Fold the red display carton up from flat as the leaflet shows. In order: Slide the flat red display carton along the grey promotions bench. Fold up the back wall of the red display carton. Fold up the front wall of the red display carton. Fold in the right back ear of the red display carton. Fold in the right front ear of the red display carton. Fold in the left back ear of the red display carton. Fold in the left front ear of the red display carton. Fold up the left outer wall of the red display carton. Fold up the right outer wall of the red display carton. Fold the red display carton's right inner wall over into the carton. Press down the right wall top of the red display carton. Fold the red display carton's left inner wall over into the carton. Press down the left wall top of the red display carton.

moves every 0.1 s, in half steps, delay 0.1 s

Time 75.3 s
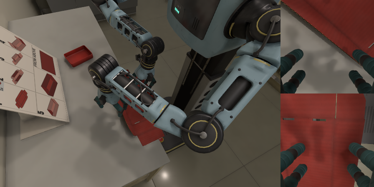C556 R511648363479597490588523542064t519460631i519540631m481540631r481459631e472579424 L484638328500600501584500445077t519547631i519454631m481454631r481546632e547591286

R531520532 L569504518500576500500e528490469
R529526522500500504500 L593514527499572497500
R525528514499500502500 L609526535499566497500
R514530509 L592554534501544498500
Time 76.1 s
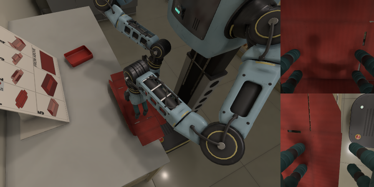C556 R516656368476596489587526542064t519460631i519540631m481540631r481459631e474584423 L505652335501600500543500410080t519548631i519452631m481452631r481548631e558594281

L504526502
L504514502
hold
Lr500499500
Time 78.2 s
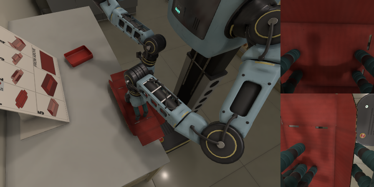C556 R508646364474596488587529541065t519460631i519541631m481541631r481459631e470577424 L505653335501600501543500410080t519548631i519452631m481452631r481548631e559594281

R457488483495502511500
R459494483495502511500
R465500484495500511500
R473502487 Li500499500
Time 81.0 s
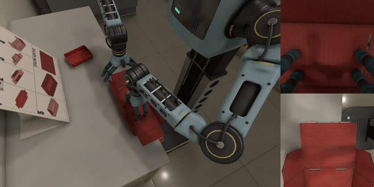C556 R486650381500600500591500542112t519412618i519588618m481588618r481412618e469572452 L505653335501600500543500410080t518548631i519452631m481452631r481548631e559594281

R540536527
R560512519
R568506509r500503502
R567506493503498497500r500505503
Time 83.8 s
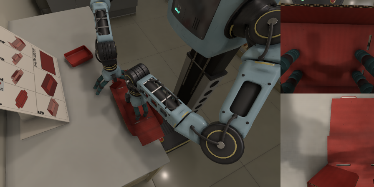C556 R480654365500600500591500542112t519412618i519588618m481586619r481413618e468575436 L505653335501600501543500410081t519548631i519451631m481452631r481548631e559594281

R546500495m500501499
R516502514 Lt499499500
R482502529m500502499 L502510501t499502500i500498500m500497499r500501500
R468494547 L503484499t499503500i500497500m500496499
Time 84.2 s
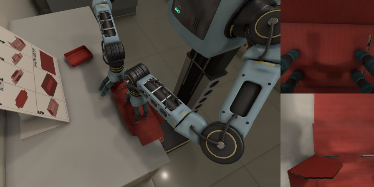C556 R483654366499600500591500542112t519412618i519588618m481586619r481413618e469575437 L505653335501600500543500410081t519548631i519451631m481451631r481548631e559594281

R476478557500502500500t500504502i500494503m500496502r500505503 L503454497500498500500t500506500i500494500m500493499r500505500
R497448549500514500500 L500428496500482500500t500507500i500493500m500494500r500507500
R515422529500530500500t500510506i500490507m500490507r500511507 L498420495500464500500i500495500
R529422509502550501500t500512508i500487509m500488508r500512508 L491438491500446500500t500514499i500486499m500486500r500516499
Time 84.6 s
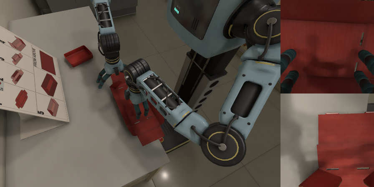C556 R480649373500600500592501538112t519416620i519582621m481583620r481416620e468573445 L505646334501600501548500412093t518555631i519445631m481445630r481553631e559593280

R536438493503566499500t500511507m500489507r500511507 L486460487500432500500t500524491i500476491m500476492r500526491
R541460477503574499500t500513507i500486507m500485507r500513507e495500472 L484478486500426500500t500529487i500471487m500471487r500531487
R543472465501578498500t500513505i500486504m500486505r500513505e497508459 L485488484500424500500r500522488
R542480457500578500500t500512503i500487502m500489503r500512503e497508448 L487490485500424500500
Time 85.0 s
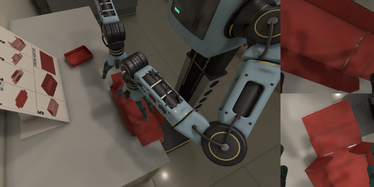C556 R487638371499600500600501494112t519434630i519566630m481567630r481433630e467570443 L503638332501600501582500443112t518585620i519417621m481418621r481583621e558593280

R539484454500578500500t500512501i500488501m500488501r500510501e501516445 L490492484500422500500
R534490454500578500500t500512500i500488500m500487500r500513500 L491494485500422500500i500498498
R529494456500578500500t500511500i500488500m500488500r500512500 L490494482499424502500
R523500460498578499500t500511500i500489500m500488500r500512500 L491494481499424502500
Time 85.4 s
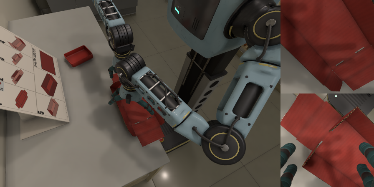C556 R493636362500600501586501449086t519449631i519551631m481552631r481447631e468574434 L501637329500600502599500487112t518588618i519413618m481414618r481587618e559595282

R519506464498578499500t500503500i500499500m500498500r500502500 L491494476500424500500
R518518466498578499500t500509500i500486500m500484500r500515500 L495494467500426500500e512502497
R516532465500574500500t500504500i500496500m500495500r500505500 L508498459498430499500
R516560470500552500500i500496500r500505500 L549506446498452499500
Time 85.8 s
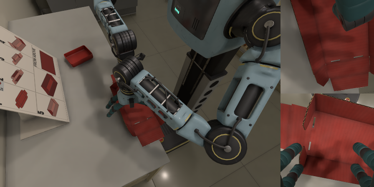C556 R496638356500600501553501415067t519458631i519541632m481540631r481458631e470578428 L500636323500600502595500532112t518588618i519414619m481414618r481587618e562596281

R514584475499528502500 L592516439
R509584486 L604518447
R504566495 L591516460
R501544503 L554510479
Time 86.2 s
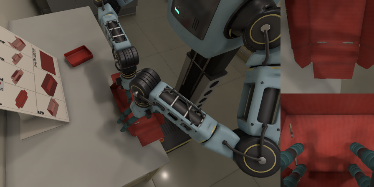C556 R497652352500600501542501409067t519458631i519541631m481542631r481458631e474585424 L516639314499600501591500542112t518588618i519414619m481414618r481587618e579592274

R499530506
R497518505 L506502501
Ri500501500 L501500503500500500500
Rr500499500
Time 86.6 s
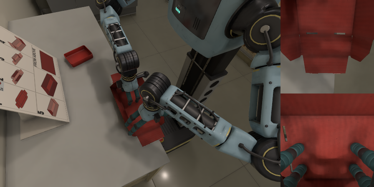C556 R497654352500600500542500409067t519459631i519542631m481543631r481459631e475586424 L519640313499600501591500542112t518588618i519414619m481414618r481587618e582591273

Rt500499500
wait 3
Rm500499501 L497500501
hold
Ri500501501 L497500501
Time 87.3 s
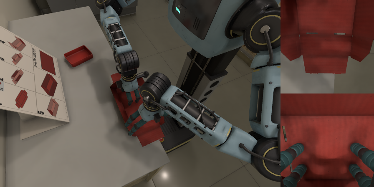C556 R497654352500600500542500409067t519458631i519542631m481542631r481458631e475586424 L519640313499600501591500542112t518588618i519414619m481414618r481587618e582591273

hold
Rr500499501
Rt500499501
hold
L499510497
Rr500498500 L501526489
L504548482
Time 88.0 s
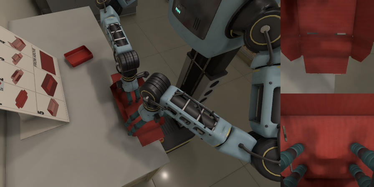C556 R497654352500600500542500409067t519458631i519542631m481542631r481458631e475586424 L519641312499600501591500542112t518588618i519414619m481414618r481587618e583591273

Rt500498500 L508568477
L520568485
L535550505
Ri500502500 L548526524
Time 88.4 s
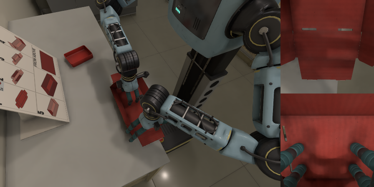C556 R498654352500600500542500409067t519458631i519541631m481542631r481458631e474586424 L521651309499600501591500542112t518588618i519412618m481413618r481587618e587591273

L552512539
L546510548
Rt499499500 L529504551
Ri500503500r500499500 L514500555
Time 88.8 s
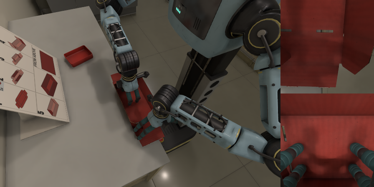C556 R498654352500600500542500409067t519458631i519541631m481542631r481458631e474586424 L529654315498600501591501542112t518588618i519413618m481413618r481587618e591592274

Ri500503501 L498500556
L483498552
L468496540
L456496528i500498499
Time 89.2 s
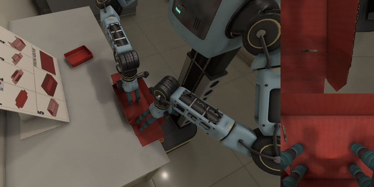C556 R497654352500600500542500409067t518458631i519542631m481542631r481458631e474586425 L528654324499600501591500542112t518588618i519414618m481413618r481587618e586598278

Ri500503500m500499500 L450496512
Rt500499500 L466496498500502500500
L502498481i500499499
L523500464
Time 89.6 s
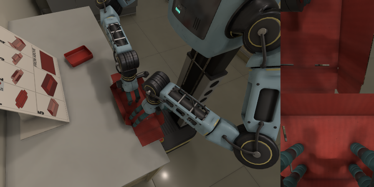C556 R497654352500600500542500409068t518458631i519542631m481542631r481458631e475586424 L521653326500600501591500541112t518588618i519412618m481413618r481587618e582600280

L522500446
Rt500498501r500498501 L500500432
Ri500503501 L476502423
L454502428i500501500e488478483
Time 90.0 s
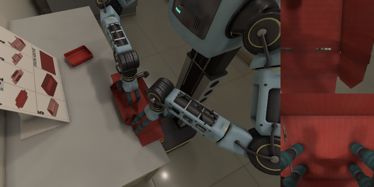C556 R497654352500600500542500409068t518458631i519542631m481542631r481458631e475586424 L524653316499600502591500541112t518588618i519412618m481413618r481587618e587594275

L441500442i500501500
L434500461i500499500
L433504478i500498499
R498516504500500500500 L438504496t501498501
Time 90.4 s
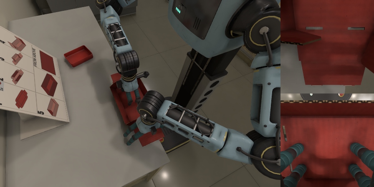C556 R497654352500600501542500409068t518458631i519542631m481542631r481458631e475586424 L514654306500600502591499541112t518589617i519413618m481413618r481587618e581594275

L444502512
Ri500504501r500498500 L453500527
L460498539
Rt501499499i500505500 L473498549
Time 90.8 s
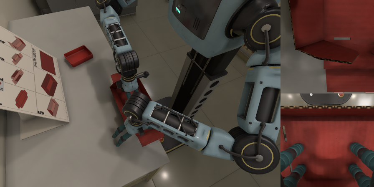C556 R498654352500600501542500409068t518458632i519541631m481542631r481458631e475586424 L505654308500600502591499541112t519587618i519412618m481413618r481587618e573597279

L487496556
L506498553
L522498548t500501499
R498516504t499501500 L526498521
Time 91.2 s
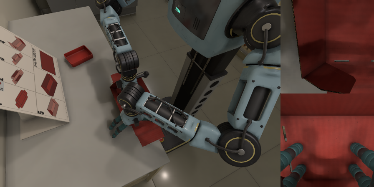C556 R497654352500600500542500409069t519457631i519542631m481542631r481458631e475586424 L503654317499600501591500541112t519586619i519412618m481413618r481587618e570600282

L515498483t500502499
L511494452
L519486440
Rt500501501 L533464443500510500500
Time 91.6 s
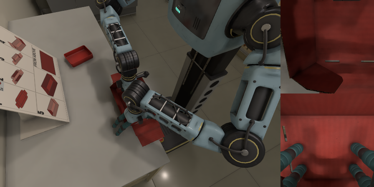C556 R497654352500600500542500409069t518457631i519542631m481543631r481458631e475586424 L506653314499600501591500541112t519588618i519412618m481413618r481587618e574598279

Rm500498501 L542436447500526500500
L551428446500546500500t500499500
L558444441498562499500
L564466442499574497500
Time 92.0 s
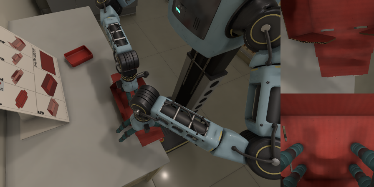C556 R497654352500600500542500409069t518457631i519543631m481542631r481458631e475586424 L514643304499600502597501524112t519587618i519412618m481413618r481587618e584588270

Rt500502500 L568484448499578497500
L567492454501580498500
L567494456501578498500
Rm500498500 L565496455499578497500
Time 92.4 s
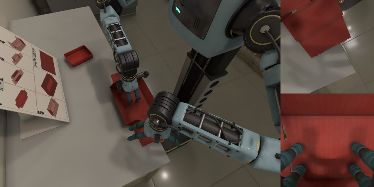C556 R497654352500600500542500409070t518457631i519543631m481542631r481458631e475586424 L525640295499600501597501477112t519586619i519412618m481413618r481587618e597573265

Ri500503500 L565496455499578497500
L567502456499578493500
Rt501503500i500502500 L567508456497578488500
L564518457495576482500
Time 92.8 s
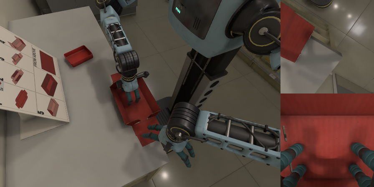C556 R497654352500600500542500409070t518457631i519543631m481542631r481458631e475586424 L537639287502600500576499435112t519586619i519412618m481413618r481587618e605559264

L557528458493574477500
L539544467495566473500
Rt500502501i500502501 L516564483501552470500
L499572497505536476500
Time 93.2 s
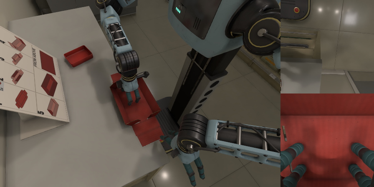C556 R497654352500600500542500409069t519458631i519543631m481542631r481458631e475586424 L546645280514599494541489409112t519586619i519412618m481413618r481587618e605561265

L493568506505518485500
Ri500501501m500498501 L494550508
hold
hold
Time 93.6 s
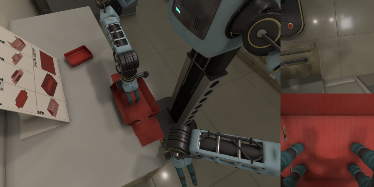C556 R497654352500600500542500409069t519458631i519543631m481542631r481458631e475586424 L546656280523597495529489405112t519586619i519412618m481413618r481587618e601571266

Rt499502500i500501500
hold
L499500502
L497500507
L492500518
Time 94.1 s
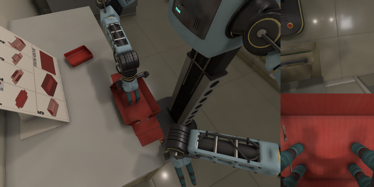C556 R497654352500600500542500409068t519458631i519543631m481542631r481458631e475586424 L546657280522597495529488405112t519586619i519412618m481413618r481587618e601571266

L488496521502502501500
L487490518504504502500
L487486514510506502500m500496498
Ri500501500m500499500r500499500 L486482511514506504500m500493496
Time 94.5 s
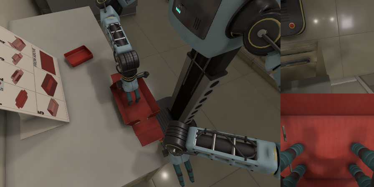C556 R497654352500600500542500409068t519458631i519542631m481542631r481457631e474586425 L544656283521598496527491404112t519586619i519412618m481420623r481587618e601572266

L485484513517506506500m500490493
L483488518520504505500m500487491
Rt499503500i500501500 L477496527520504505500m500484488
Rr500500501 L473500534516504503500m500487489
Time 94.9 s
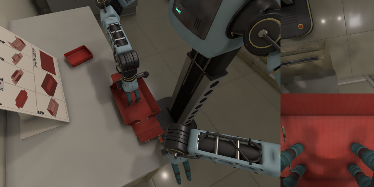C556 R497654352500600500542500409069t519458631i519543631m481542631r481457631e475586425 L541654286519598507524502403112t519586619i519412618m481412618r481587618e601571266

L470500537510506502500
Ri500500501 L469498539506508501500
Rt500502501i500499501 L472498542m500497497
L475496546504504502500e476522504
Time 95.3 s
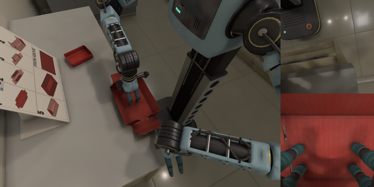C556 R497654352500600500542500409068t518459631i519543631m481542631r481458631e475586424 L536654292518598511520507402112t519586619i519412618m481410616r481587618e597577267

L477494545504502502500m500498497
L479490545505500503500
L481490542
Rt501501500 L486490535m500495495
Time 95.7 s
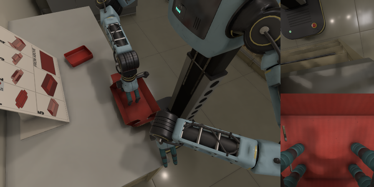C556 R497654352500600501542501409068t518459631i519543631m481542631r481458631e475585424 L533652300517598513520510402112t519586619i519412618m481414619r481587618e593580267

Rr500501500 L494486517499496502500
Ri500499500 L504476491495486506500m500492494
L509462462486480511500m500491493
Rm500499501 L504450443479476512500m500491493
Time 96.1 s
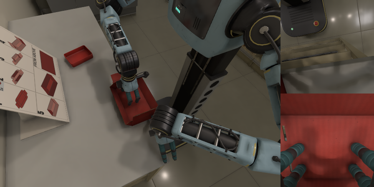C556 R497654352500600501542500409068t518459631i519543631m481542631r481458631e475586424 L533649299513599511526507404112t519586619i519412618m481413618r481587618e595577266

L499444431477476511500m500493494
Ri500498501 L493442429478476514500m500495495
R499502506t501497500i500502501m500503501r500497500 L487436448479480512500t500488508i500512507m500511507r500487508
R500474504t501496500m500504501 L478428481476488504500m500512508
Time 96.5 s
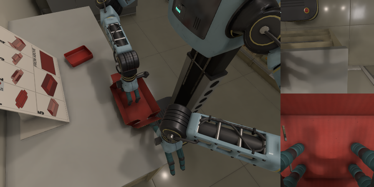C556 R497654352500600500542500409068t519459631i519543631m481542631r481457631e475586424 L532638287504600499539497408112t519584620i519414619m481413618r481585620e601566264

R497438516t500490500i500508500m500510500r500491500 L466430526481494498500t500489507i500511507m500512508
R493398534t500493500m500507500r500493500e471454529 L455446569t500488507i500511507m500510506r500488507
R484396568t499496500i500505499m500504499r500496500 L447470601502500501500t500486505i500512507m500515507r500488506
R475420603 L442490621513502506500t500487503i500513505m500514506r500489505
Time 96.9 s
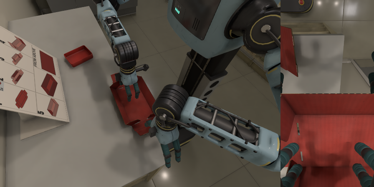C556 R496640357500600500542500409083t519450631i519550631m481550632r481450631e471580430 L524629295505600492541490410112t519567630i519429628m481427627r481570629e590576265

R463454633t500488500i500512500m500512500r500488500 L441502627516502508500t500488501i500513503m500511504r500489502
R457482650t500476495i500524495m500524495r500476495 L446510627515500505500t500495500i500510501m500509502r500493501
R459496655t500467487i500534487m500534487r500466487 L449514626t500496500i500505500r500495500e399556546
R463504657t500474487i500528487m500527487r500472487 L446520627i500504500m500505500r500495500e389538550
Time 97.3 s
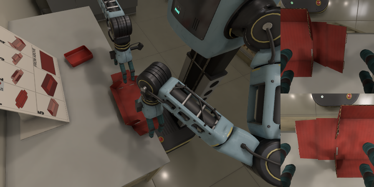C556 R489634381500600499542499409112t519427627i519571627m481571628r481430628e471573456 L514630317502600500541499409098t519556631i519442631m481440631r481559631e574589272

R470510656507500499500m500517490 L445534620i500503500m500504500e389520550
R480516654513498500500i500507495 L445556605t500498500i500503501m500503501r500497501e410522553
R488536646521496497500 L460578576t500492501i500513502m500512502r500488502
R492560637528492496500 L480596544t500498500i500503500m500504500r500496500
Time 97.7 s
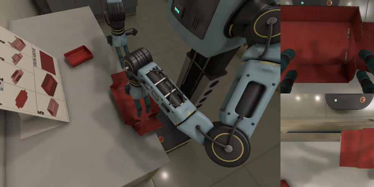C556 R484638407500600505543504410112t519412618i519587618m481587618r481413619e482566479 L504639335503600500541499409089t519552632i519447632m481446632r481554632e557594282

R493578607529488489500 L496594518t500503500i500498499m500499499r500501499
R493584558524484482500 L505576503t500505499
R493578519515484481500 L505554498m500497499r500504499
R498568499 L503538497501500503500
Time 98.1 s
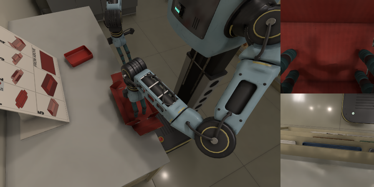C556 R482651421508598519551512415112t519412618i519586619m481587618r481412618e484568481 L504652338502600500541499409093t519555631i519446631m481446631r481554631e558598285

R503550497 L502524496
hold
R503510499
hold
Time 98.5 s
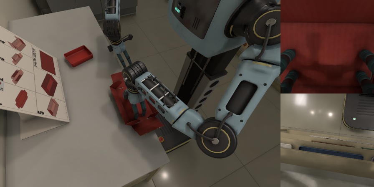C556 R483658421510597520553512416112t519412618i519586619m481587618r481412618e483571478 L503654338501600501541500409093t519555631i519446631m481445631r481555631e558598285

L503514497m500499500
hold
Li500499500
hold
R499498497 Lt499500501r500501501
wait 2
